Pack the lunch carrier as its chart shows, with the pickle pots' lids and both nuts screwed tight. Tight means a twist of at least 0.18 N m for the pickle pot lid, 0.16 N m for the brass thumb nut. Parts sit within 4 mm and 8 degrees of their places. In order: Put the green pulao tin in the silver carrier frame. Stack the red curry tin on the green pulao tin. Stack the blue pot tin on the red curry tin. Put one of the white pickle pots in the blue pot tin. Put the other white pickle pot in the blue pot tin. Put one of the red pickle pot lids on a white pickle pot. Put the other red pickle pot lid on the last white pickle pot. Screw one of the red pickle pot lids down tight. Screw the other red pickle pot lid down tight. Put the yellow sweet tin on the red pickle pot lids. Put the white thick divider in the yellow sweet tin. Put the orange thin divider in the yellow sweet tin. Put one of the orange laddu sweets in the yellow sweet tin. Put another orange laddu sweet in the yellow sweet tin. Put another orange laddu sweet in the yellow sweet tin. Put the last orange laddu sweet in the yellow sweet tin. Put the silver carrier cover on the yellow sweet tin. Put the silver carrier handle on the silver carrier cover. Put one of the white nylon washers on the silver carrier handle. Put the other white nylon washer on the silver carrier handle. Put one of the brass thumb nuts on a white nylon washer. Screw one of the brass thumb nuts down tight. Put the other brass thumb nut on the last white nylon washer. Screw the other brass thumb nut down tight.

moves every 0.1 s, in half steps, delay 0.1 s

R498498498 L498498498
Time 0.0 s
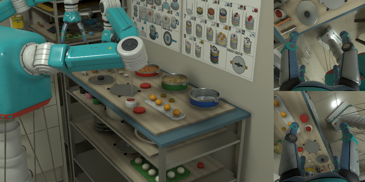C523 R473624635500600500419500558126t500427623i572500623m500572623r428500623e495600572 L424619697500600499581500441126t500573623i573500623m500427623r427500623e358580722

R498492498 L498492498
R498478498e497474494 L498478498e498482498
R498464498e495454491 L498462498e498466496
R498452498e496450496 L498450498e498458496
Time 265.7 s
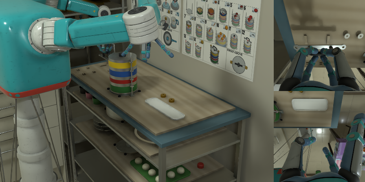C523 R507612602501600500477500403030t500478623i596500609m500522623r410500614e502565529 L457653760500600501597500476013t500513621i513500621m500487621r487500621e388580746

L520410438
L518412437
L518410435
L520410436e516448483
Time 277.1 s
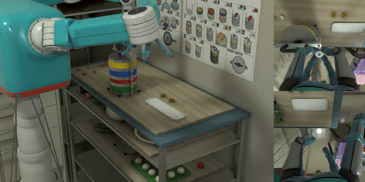C523 R507612602501600500477500403030t500478623i596500609m500522623r410500614e502565529 L491621668499600500597500476019t500516623i516500623m500484622r484500623e426563698

hold
L498514500
L496530500502500498500
L496530500
L498524500
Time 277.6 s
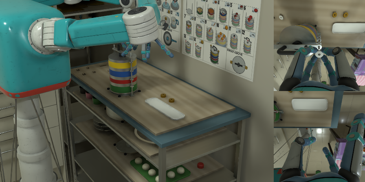C523 R507612602501600500477500403030t500478623i596500609m500522623r410500614e502565529 L491626668500600500597500476019t500516623i516500623m500484622r484500623e426566699

L498518500
L498512498
L498508498
L498508498
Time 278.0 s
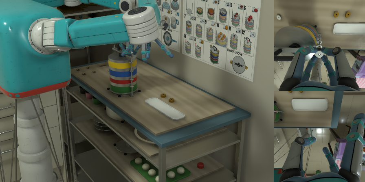C523 R507612602501600500477500403030t500478623i596500609m500522623r410500614e502565529 L491630668500600501597500476019t500516623i516500623m500484622r484500623e426568699

L498504498
hold
hold
hold
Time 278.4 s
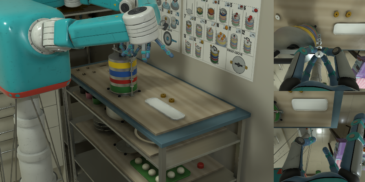C523 R507612602501600500477500403030t500478623i596500609m500522623r410500614e502565529 L491631668500600501597500476019t500516623i516500623m500484622r485500623e426568699

hold
L498496500t500498499i498500499m500501499r502500499
Lt500500501i499500500m500501500r501500500
L498494500t500502500i502500500m500498500r498500500
Lt500503500i503500500m500497500r497500500
L498494498t500504499i504500500m500496500r496500500
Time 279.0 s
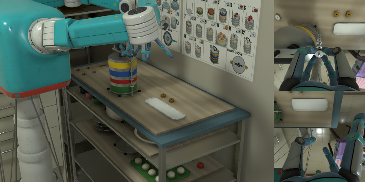C523 R507612602501600500477500403030t500478623i596500609m500522623r410500614e502565529 L491631668500600500597500476022t500518623i518500623m500482622r483500623e426568699

L498490498t500507500i507500500m500493500r492500500
L498470498
L498452500t500505500i505500500
L498442502m500497500r497500500
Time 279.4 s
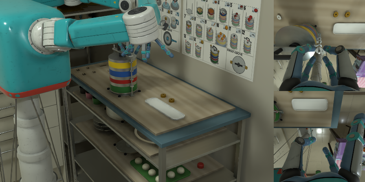C523 R507612602501600500477500403030t500478623i596500609m500522623r410500614e502565529 L491626668500600500597500476035t500524623i524500623m500476622r476500623e426565699

L497444508m500498500
L495460528m500499500
L491482549m500499500
L489492573m500500501
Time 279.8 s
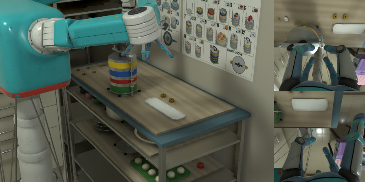C523 R507612602501600500477500403030t500478623i596500609m500522623r410500614e502565529 L490618674500600501597500476037t500526623i525500623m500475622r475500623e423561703

L487494593
L484494603
L482492603
L484492603
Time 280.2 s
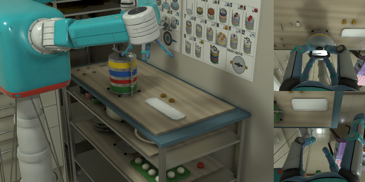C523 R507612602501600500477500403030t500478623i596500609m500522623r410500614e502565529 L488617696500600500597500476038t500526623i525500623m500475623r475500623e417561715

L485494599
L486508585
L489526571
L493556558
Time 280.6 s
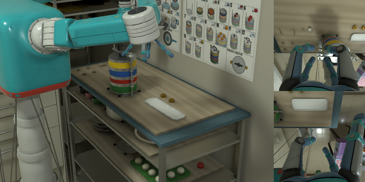C523 R507612602501600500477500403030t500478623i596500609m500522623r410500614e502565529 L485620715500600500597500476037t500526623i525500623m500475623r475500623e413564723

L494578546
L493592535
L493598528
L496602522
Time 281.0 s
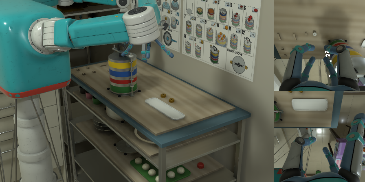C523 R507612602501600500477500403030t500478623i596500609m500522623r410500614e502565529 L484640724500600500597500476037t500526623i525500623m500475623r475500623e412575726

L496600520
L496596520
L496590520
L497570516
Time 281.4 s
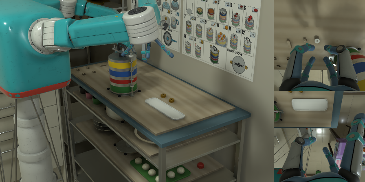C523 R507612602501600500477500403030t500478623i596500609m500522623r410500614e502565529 L484662729500600500597500476037t500526623i525500623m500475623r475500623e414589723

L497548510
L498522504
hold
hold
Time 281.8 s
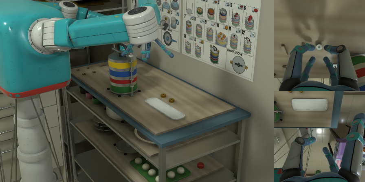C523 R507612602501600500477500403030t500478623i596500609m500522623r410500614e502565529 L483670730500600500597500476037t500526623i525500623m500475623r475500623e414594721

hold
hold
L500516500
L500536500
L498542498
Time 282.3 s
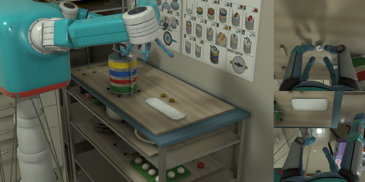C523 R507612602501600500477500403030t500478623i596500609m500522623r410500614e502565529 L483674730501600500597499476037t500526623i525500623m500475623r475500623e415597718

L498534500
L498518500
hold
hold
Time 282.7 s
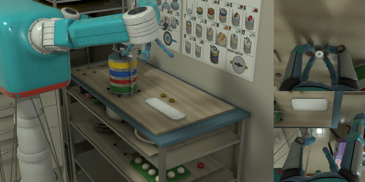C523 R507612602501600500477500403030t500478623i596500609m500522623r410500614e502565529 L483679730501600500597499476037t500526623i525500623m500475623r475500623e416601715

Lt500497500i496500500m500505499r503500500
Lt500490500i490500500m500505499r509500500
Li495500500m500505500
Lt500496500i495500500m500504500r504500500
Lt500497500i496500500m500504500r504500500
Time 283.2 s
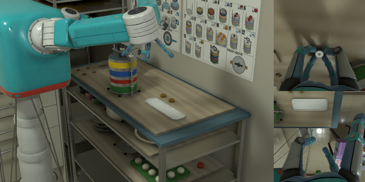C523 R507612602501600500477500403030t500478623i596500609m500522623r410500614e502565529 L483679730501600500597499476024t500517623i519500623m500480623r482500623e416601715

Lm500505500
Lt500497499i496500498m500504498r505500498
Lt500496498i494500497m500506497r507500497
L498494498t500495498i493500497r507500497
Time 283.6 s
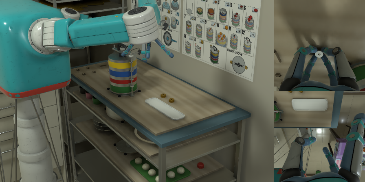C523 R507612602501600500477500403030t500478623i596500609m500522623r410500614e502565529 L483679730501600500597499476019t500516623i516500623m500483622r484500623e416601715

L498478498i494500498
L500462500m500504499
L500458500
L498460498m500505498
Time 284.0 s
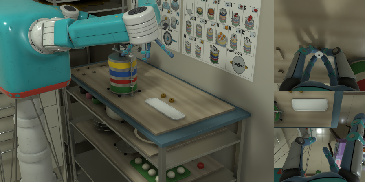C523 R507612602501600500477500403030t500478623i596500609m500522623r410500614e502565529 L484673730501600500597499476019t500515622i516500623m500483622r485500622e415597719

L498474498500500502500i494500497m500506498
hold
hold
hold
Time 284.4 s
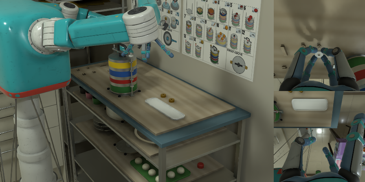C523 R507612602501600500477500403030t500478623i596500609m500522623r410500614e502565529 L484670730500600500597500476018t500515622i516500623m500483623r485500622e415595720

L496474496
L495448489
L491422485
L490404481
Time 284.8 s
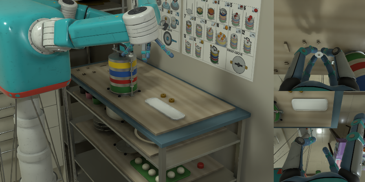C523 R507612602501600500477500403030t500478623i596500609m500522623r410500614e502565529 L483661728500600501597500476018t500515622i516500622m500483623r485500622e413588725

L490394479
L490392479
L488390479e485432513
L488394477498500500500e485432507
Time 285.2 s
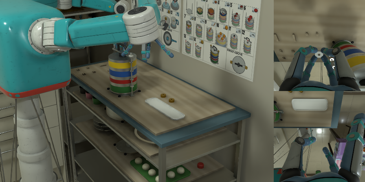C523 R507612602501600500477500403030t500478623i596500609m500522623r410500614e502565529 L481638724500600501597500476018t500515622i516500622m500483623r485500622e409573729

L486400473
L481412464
L475432445
L470456433
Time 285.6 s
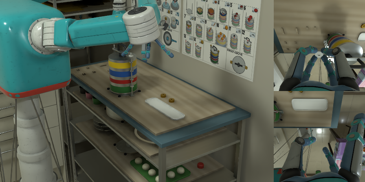C523 R507612602501600500477500403030t500478623i596500609m500522623r410500614e502565529 L477620715500600500597500476018t500515622i516500622m500483623r485500622e405561730

L468480431500502500500
L472498439
L480514458i495499498r506499498
L490522477
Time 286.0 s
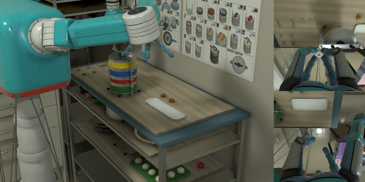C523 R507612602501600500477500403030t500478623i596500609m500522623r410500614e502565529 L471619703500600501597500475018t500515622i516500622m500483623r485500623e404558731

L495516491
hold
hold
hold
hold
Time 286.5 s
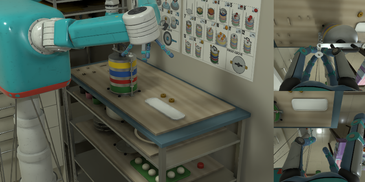C523 R507612602501600500477500403030t500478623i596500609m500522623r410500614e502565529 L470622702500600500597500475018t500515622i516500623m500483623r485500623e404559731

L502512498
L502528498
L502528498500498500500
L502522498
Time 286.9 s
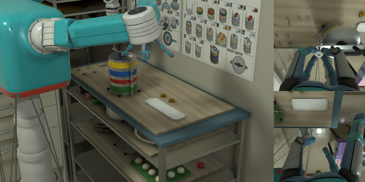C523 R507612602501600500477500403030t500478623i596500609m500522623r410500614e502565529 L471626702500600500597500476018t500515622i516500623m500483623r485500623e405562731

L500516500
L498510500
L498508500
L498510498
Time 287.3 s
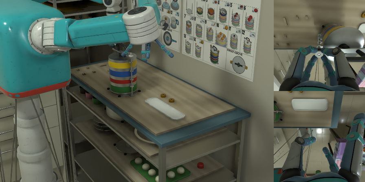C523 R507612602501600500477500403030t500478623i596500609m500522623r410500614e502565529 L471630702500600500597500476018t500515622i516500623m500483623r485500623e406564731

hold
Li495499498m501506497r506499497
Li495499498m501506497r505499497
Li495499498m501506497r505499497
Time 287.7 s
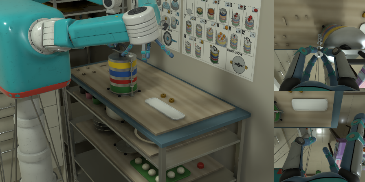C523 R507612602501600500477500403030t500478623i596500609m500522623r410500614e502565529 L471631702500600500597500476018t500515623i516500623m500483622r485500622e406564731

Li495499498m501506498r505499498
hold
hold
Rt500498501i499500501m500502501r497500498
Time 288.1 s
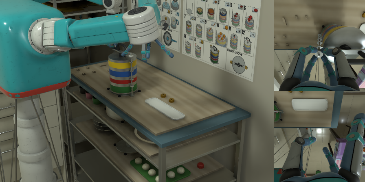C523 R507612602501600500477500403030t500478623i596500609m500522623r410500614e502565529 L471631702500600500597500476018t500515623i516500623m500483623r485500623e406564731

Rt500485504i494500505m500514504r502500501
Rt500467504i485500510m500533504r510500506
Rt500458500i480500512m500544500r516500509
Rt500463496i482500510m500539496r515500508 Li495499498m501506497r505499498
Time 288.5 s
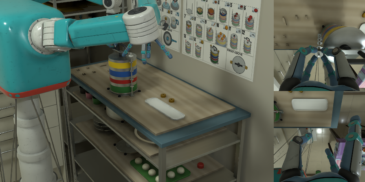C523 R507612602501600500477500403084t500450628i584500617m500548628r417500618e502565529 L471631702500600500597500476018t500515623i516500623m500483623r485500623e406564731

Rt500477495m500525495
Ri494500503
Li495499498m501505497r505499498
Li495499498m501505498r505499498
